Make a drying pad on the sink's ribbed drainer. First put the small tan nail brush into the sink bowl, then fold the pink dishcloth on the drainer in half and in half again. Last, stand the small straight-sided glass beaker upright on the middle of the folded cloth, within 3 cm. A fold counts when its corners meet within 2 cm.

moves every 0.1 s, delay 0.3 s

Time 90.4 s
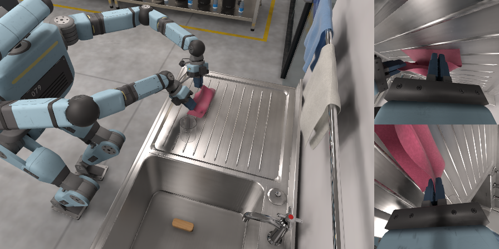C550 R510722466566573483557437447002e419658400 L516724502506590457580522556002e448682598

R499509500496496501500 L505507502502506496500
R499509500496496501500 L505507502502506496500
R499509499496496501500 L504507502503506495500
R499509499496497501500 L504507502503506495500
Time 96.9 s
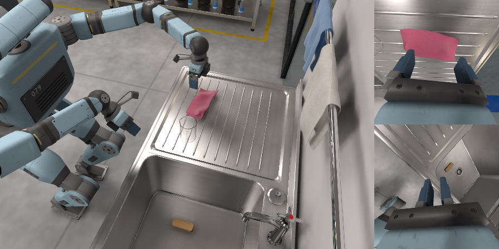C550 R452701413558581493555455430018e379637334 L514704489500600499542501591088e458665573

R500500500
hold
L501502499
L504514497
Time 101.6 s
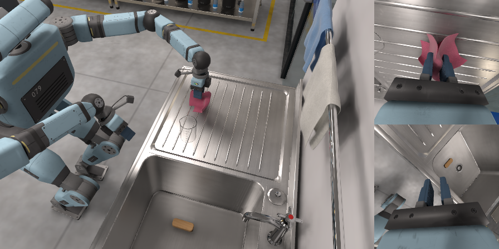C550 R449700408557582493554456429018e373638329 L515718480495599485537516592018e460674569

L497485491487500504500
L499491495492500503500
L500497499
hold
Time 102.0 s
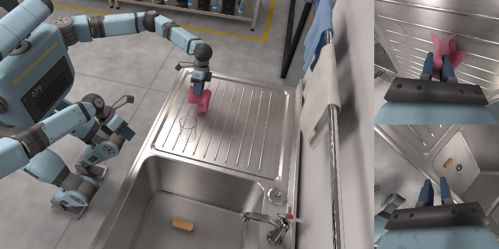C550 R449700408557582493554456429018e373638329 L514710476489593464535538586018e459677572

hold
hold
hold
hold
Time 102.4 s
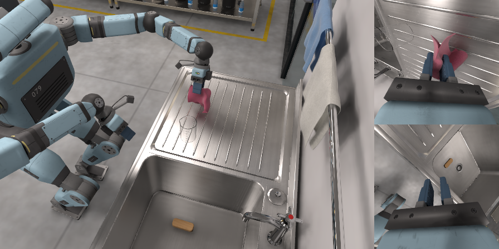C550 R449700408557582493554456429018e373638329 L514708476487591459534542584018e458678573

hold
hold
hold
hold
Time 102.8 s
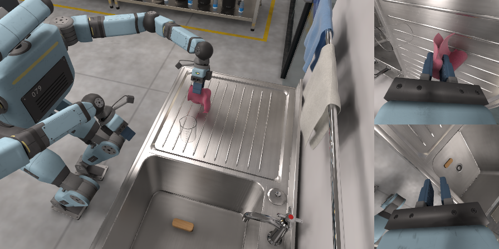C550 R449700408557582493554456429018e373638329 L514708476487591460534542584018e458678573

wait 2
R506503512500495497503
R513507526499489494508e519502512
R519510538498484493500e527503519
R522511546498481491506e530508522
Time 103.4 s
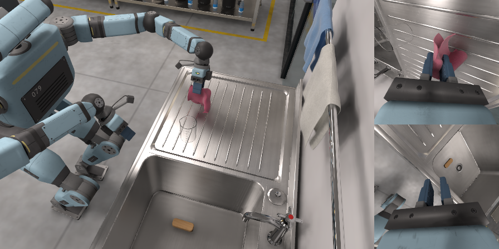C550 R449700408557582493554456429018e373638329 L514708476487591460534542584018e458678573

R523512550498479490500e531512525
R524511551497478490505e530513525 L500500500
R524512552497477489500e530515528
R524512553498477489506e528517527
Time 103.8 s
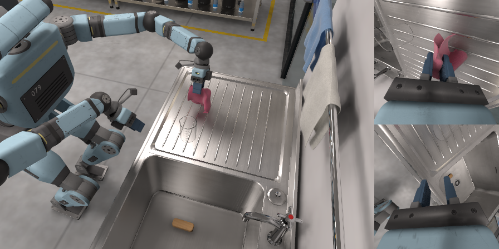C550 R457704424566575505564448443032e384640336 L514708476487591460534542584018e458677573

R523512553498478489500e527518529
R522512552498478489504e525517530
R521511549498479490500e522516530
R519510543498481491503e519514529
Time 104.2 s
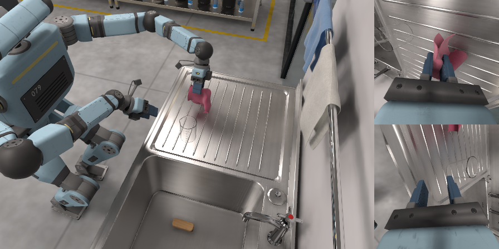C550 R468709447572565525570435469043e397646349 L514708476487591460534542584018e458677573

R515508534498485493500
R510506525499489495500
R505503513500494497500
hold
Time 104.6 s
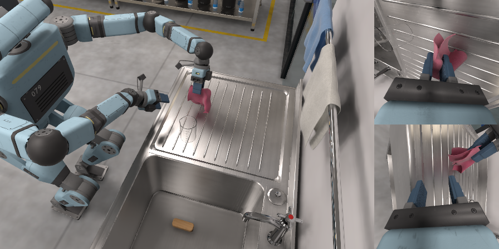C550 R477714469569556545565424493050e407652362 L514708476487591460534542584018e458677573

R500499500
hold
hold
R504491503511510504490 L500493503503500503500
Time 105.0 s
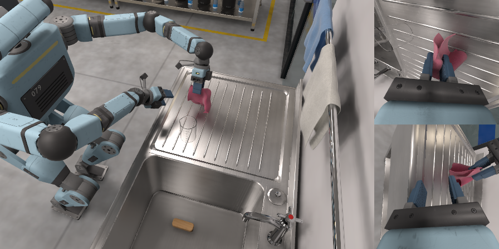C550 R480716475567553552562421501050e410655367 L514708476487591460534542584018e458677573

R508481506521520508500e502535493 L500486506505499505500
R509478506524523508500e503536498 L500483506506499506500
R509477507524523508500e504535504 L499483507506499507500
R509478507525523508500e504533506 L500483508506499507500e501487493
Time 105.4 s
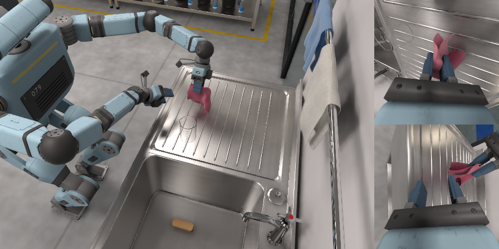C550 R481713477570550551564425485040e410659366 L514706477485591462533541585018e459677572

R509478506525523508500 L501483507506499507500e501485492
R508478507524523508500 L500483507506499507500
R507479507524523508500 L499484507506499506500
R508479507525524508500 L500484507506499506500
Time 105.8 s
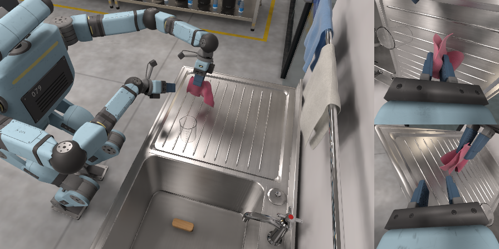C550 R485703479581543541559448438040e412673367 L514699480476592470527536589018e460671569

R508479506524523508500 L500483507506499507500
R508480506524523509500 L500483507506499507500
R507481506522522508500e506510526 L500484506505499506500
R504489504513513504500e504503516 L500491504503500504500
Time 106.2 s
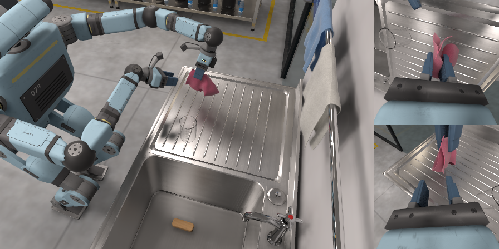C550 R489693482587541526535485407040e414684375 L514691483467592478522530593018e460666565

R501496501504504501500 L500497501
hold
hold
R500500501
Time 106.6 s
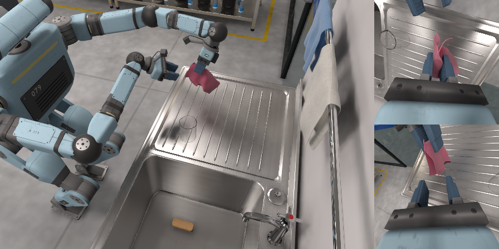C550 R491687484588544515511512401040e416689385 L514686485460590483519526595018e461663561

hold
hold
hold
hold
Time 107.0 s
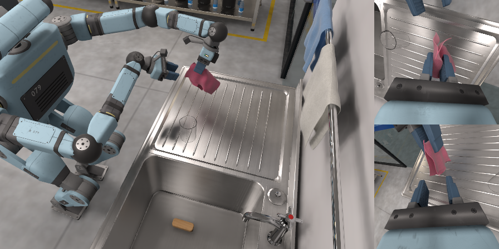C550 R491687484588544515511512401040e416689386 L514686485460590483520526595018e461663561

hold
hold
hold
hold
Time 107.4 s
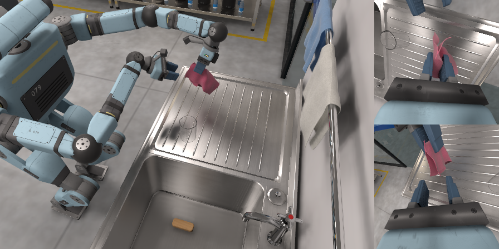C550 R491687484588544515511512401040e416689386 L514686485460590483520526595018e461663561

hold
hold
hold
hold
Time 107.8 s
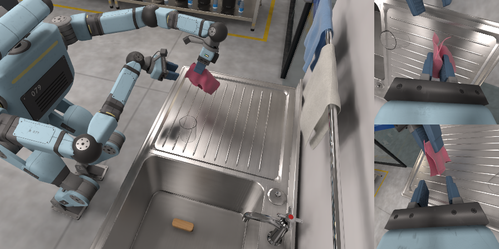C550 R491687484588544515511512401040e416689386 L514686485460590483520526595018e461663561

hold
hold
hold
hold
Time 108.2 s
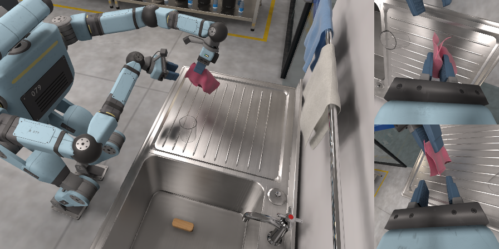C550 R491687484588544515511512401040e416689386 L514686485460590483520526595018e461663561

hold
hold
hold
hold
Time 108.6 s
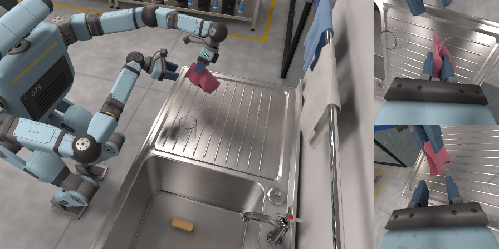C550 R491687484588544515511512401040e416689386 L514686485460590483520526595018e461663561

hold
hold
hold
hold
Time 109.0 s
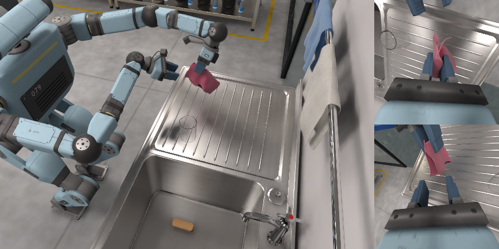C550 R491687484588544515511512401040e416689386 L514686485460590483520526595018e461663561

R511505498503501499494
R521510495505502499492
R524512496504502500500
R523511499503502500500e502495505
R520509502e503486504
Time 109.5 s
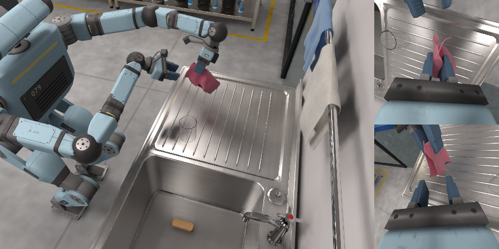C550 R492687484589544515511513401040e416690386 L514686485460590483520526595018e461663561

R517507502e503491507
R510505501e501498504
hold
hold
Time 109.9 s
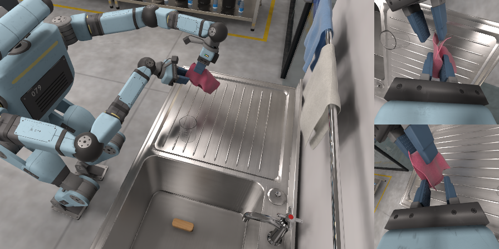C550 R503693483589543515508519402032e417689388 L514686485460590483520526595018e461663561

R500499500500500500468
hold
hold
hold
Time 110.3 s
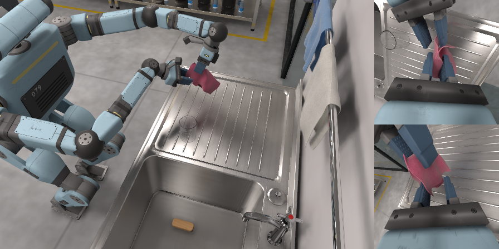C550 R506694483589543515508519402032e417688389 L514686485460590483520526595018e461663561

hold
hold
hold
hold
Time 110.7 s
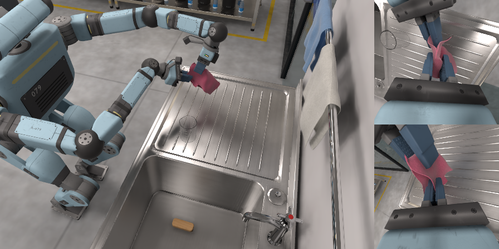C550 R506694484589542515508519402002e417688390 L514686485460590483519526595018e461664561

hold
hold
hold
hold
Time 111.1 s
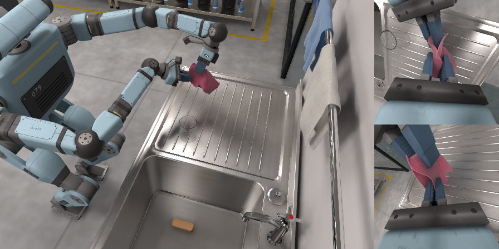C550 R506694484589542515508519402002e417688390 L514686485460590483519526595018e461664561

hold
hold
hold
hold
